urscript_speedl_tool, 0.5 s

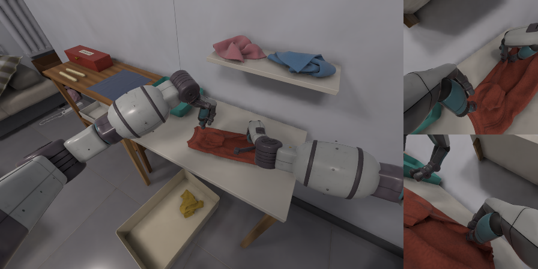R 231 606 527, 7 91 42, 15 -42 89, 0, tips 21 49 154, 30 66 156, 6 62 154. L 19 546 561, -3 99 -10, -58 -10 -81, 18, tips 22 -39 153, 30 -77 155, 6 -77 154. Base. Head 12 48. Camera 1381, 0 74 67, 100 0 0

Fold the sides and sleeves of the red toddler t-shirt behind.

speedl(in_tool([0.000, 0.000, 0.000, 0.00, 0.00, 0.00]), a=5) # right
rq_move(255) # right
set_thumb([0.000, 0.000, 0.000]) # right
set_index([0.000, 0.000, 0.000]) # right
set_middle([0.000, 0.000, 0.000]) # right
speedl(in_tool([0.003, -0.041, 0.024, -0.12, 0.06, -0.48]), a=5) # left
rq_move(216) # left
set_thumb([0.000, 0.000, 0.000]) # left
set_index([0.000, 0.000, 0.000]) # left
set_middle([0.000, 0.000, 0.000]) # left
set_base([0.000, 0.000, 0.000])
set_head([0.00, 0.00])
